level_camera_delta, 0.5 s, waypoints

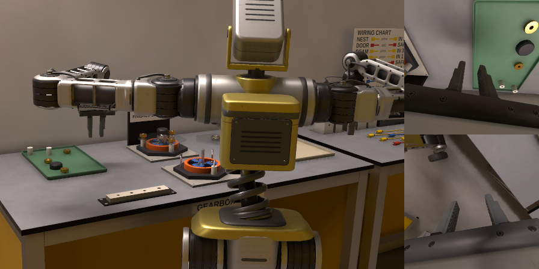R 467 388 1655, 0 100 0, -3 0 100, 50. L -325 450 1721, -8 97 24, -94 1 -33, 25. Base. Camera 1409, 1 25 97, 100 -4 0

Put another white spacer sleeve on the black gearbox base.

R500500500 L314528555513512505500 B500500500
